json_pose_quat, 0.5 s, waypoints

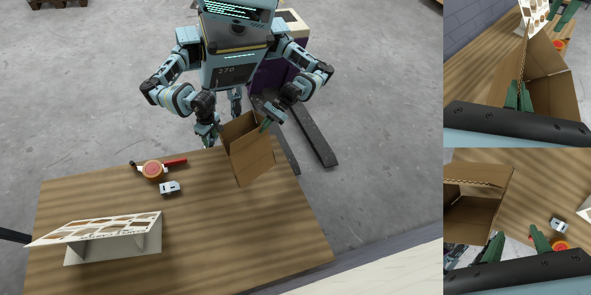R 564 -265 332, 13 11 -99, 61 -79 -1, 51. L 567 -27 326, 34 -67 -66, -93 -33 -15, 3. Base. Camera 1080 -409 1115, -50 19 -84, 28 96 5
{"right": {"position": [0.564, -0.265, 0.332], "rotation": [0.031, -0.942, -0.324, -0.079], "gripper": 0.051}, "left": {"position": [0.567, -0.027, 0.326], "rotation": [0.181, 0.726, -0.551, 0.370], "gripper": 0.003}, "base": [0.000, 0.000, 0.000]}

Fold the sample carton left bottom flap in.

{"right": {"position": [0.539, -0.174, 0.326], "rotation": [0.025, -0.945, -0.320, -0.072]}, "left": {"position": [0.597, -0.014, 0.312], "rotation": [0.293, 0.796, -0.438, 0.297], "gripper": 0.000}}
